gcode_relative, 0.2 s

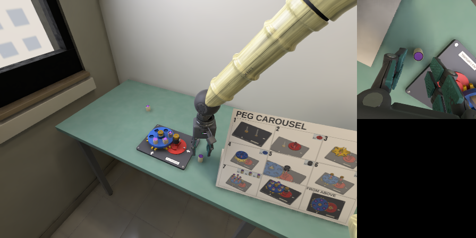R 579 -124 64, -1 0 -100, 12 99 0, 47. Base. Head -3 41. Camera 134 -5 611, 76 -4 -65, -5 -100 0

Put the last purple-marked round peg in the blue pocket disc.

G91 G1 X-0.2 Y0.6 Z-0.7 A0.1 B0.0 C1.0 S35.5
